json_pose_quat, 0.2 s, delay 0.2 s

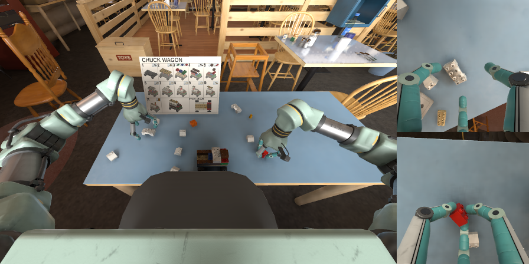R 394 -291 747, -5 5 -100, 48 88 2, 25, tips 0 -23 147, 12 7 143, -19 15 147. L 509 265 784, 0 0 -100, -99 16 0, 92, tips 0 54 146, 46 -27 147, -47 -27 147. Base. Head 0 52. Camera 101 0 1277, 62 0 -79, 0 -100 0
{"right": {"position": [0.394, -0.291, 0.747], "rotation": [0.028, -0.247, -0.968, -0.019], "gripper": 0.025, "thumb": [0.000, -0.023, 0.147], "index": [0.012, 0.007, 0.143], "middle": [-0.019, 0.015, 0.147]}, "left": {"position": [0.509, 0.265, 0.784], "rotation": [0.001, 0.647, -0.762, 0.000], "gripper": 0.092, "thumb": [0.000, 0.054, 0.146], "index": [0.046, -0.027, 0.147], "middle": [-0.047, -0.027, 0.147]}, "base": [0.000, 0.000, 0.000], "head": [-0.001, 0.901]}

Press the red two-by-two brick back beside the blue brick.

{"right": {"position": [0.394, -0.293, 0.756], "rotation": [0.143, -0.243, -0.953, -0.114], "gripper": 0.010, "thumb": [0.000, -0.016, 0.144], "index": [0.012, 0.006, 0.143], "middle": [-0.013, 0.003, 0.143]}, "left": {"index": [0.047, -0.027, 0.147]}, "head": [0.002, 0.900]}
